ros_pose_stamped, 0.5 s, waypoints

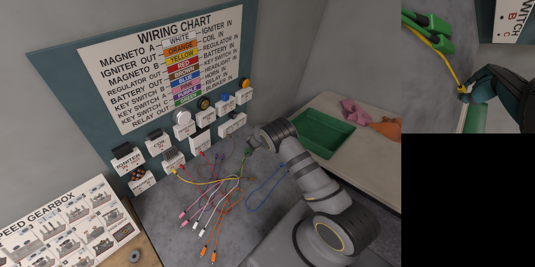R 483 -341 17, -34 -57 -75, 86 -51 0, 10, tips 13 24 105, 13 55 106, 6 37 63. Base. Camera 124 338 800, 60 -41 -69, -63 -77 -8
pose: {position: {x: 0.4828, y: -0.3413, z: 0.0167}, orientation: {x: 0.813, y: 0.461, z: -0.308, w: 0.177}}
gripper: {position: 0.0098}
thumb: {thumb_x: 0.0130, thumb_y: 0.0235, thumb_z: 0.1048}
index: {index_x: 0.0132, index_y: 0.0551, index_z: 0.1057}
middle: {middle_x: 0.0057, middle_y: 0.0368, middle_z: 0.0627}
base: {forward: 0.0000, left: 0.0000, turn_left: 0.000}

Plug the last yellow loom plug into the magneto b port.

pose: {position: {x: 0.4831, y: -0.3414, z: 0.0104}, orientation: {x: 0.813, y: 0.461, z: -0.308, w: 0.178}}
gripper: {position: 0.0087}
thumb: {thumb_x: 0.0132, thumb_y: 0.0264, thumb_z: 0.1048}
index: {index_x: 0.0129, index_y: 0.0522, index_z: 0.1057}
middle: {middle_x: 0.0057, middle_y: 0.0368, middle_z: 0.0629}
